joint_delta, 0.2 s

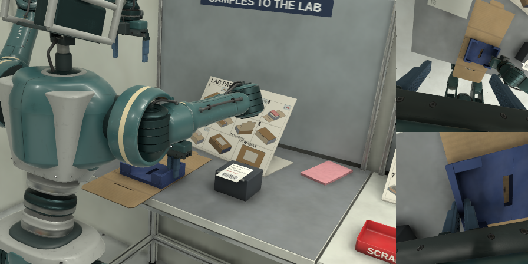R joints 95 24 -114 101 -90 68 -100, 429 -75 33, 0 0 -100, 8 100 0, 9. L joints 137 23 -116 75 -48 98 -136, 477 139 392, 0 0 -100, 0 -100 0, 110. Torso joints 422. Base. Camera -711 -726 665, 84 42 -34, 46 -88 6

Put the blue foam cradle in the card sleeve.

R500500500500500500500523 B500500500
